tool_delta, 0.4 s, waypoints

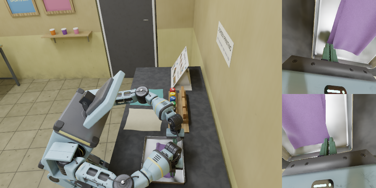R 92 1081 699, 0 100 0, 99 0 -12, 5. L 136 1078 918, 0 100 0, -99 0 12, 2. Base. Camera 1112, -5 58 81, 100 9 0

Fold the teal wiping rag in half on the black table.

R493466462500500500517 L487541459500500500522 B500500500
